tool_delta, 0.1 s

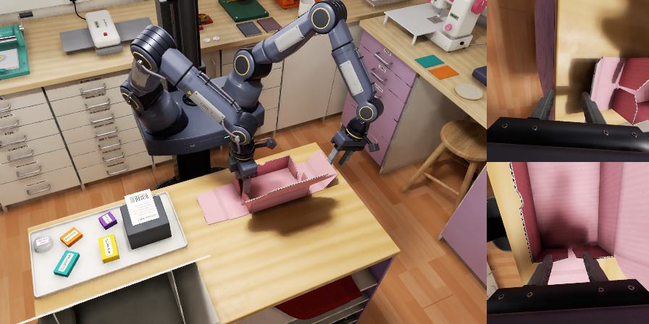R 20 979 837, 1 100 -1, 40 -1 -92, 53. L 338 1016 965, -32 94 -12, -87 -35 -36, 48. Base. Camera 1051, 2 73 69, 100 -2 0

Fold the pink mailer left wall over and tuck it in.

R500499512501500500501 L501519508472501501501
